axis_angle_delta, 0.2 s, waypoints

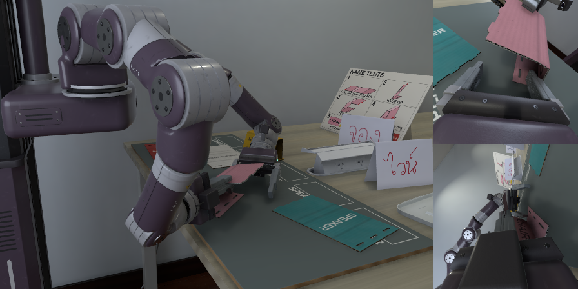R 309 -235 95, 83 55 4, 13 -13 -98, 2. L 412 -149 32, -53 -68 -51, -78 63 -2, 94. Base. Camera 29 -977 400, 32 91 -27, 94 -33 0

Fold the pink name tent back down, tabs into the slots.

right position: 0.0 -0.1 -0.8; rotation: 0.70 0.72 0.00 8.8; gripper: 0.0
left position: 0.0 0.0 -0.2; rotation: -0.15 -0.99 -0.07 0.5
